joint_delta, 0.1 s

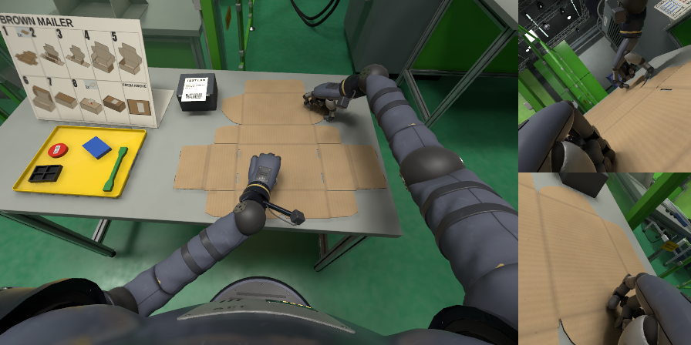R joints 58 13 -35 35 69 -59 -55, 724 -156 804, 6 7 -100, 61 78 9, 36, tips 15 11 111, 15 81 112, 6 43 74, -10 40 66, -21 39 60. L joints 3 12 -50 111 -43 -51 55, 482 -16 811, 57 -11 -81, -80 16 -58, 0, tips 21 -44 81, 17 -49 125, 6 -44 74, -10 -40 66, -22 -39 59. Torso joints 678. Camera 116 4 1375, 53 3 -85, 6 -100 0

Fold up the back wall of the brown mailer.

R508490502478503505489499t500501500i500500500m500500500r500500500l500500500 L502500500491503501501500t501499500i501509497m500500500r500500500l500500500
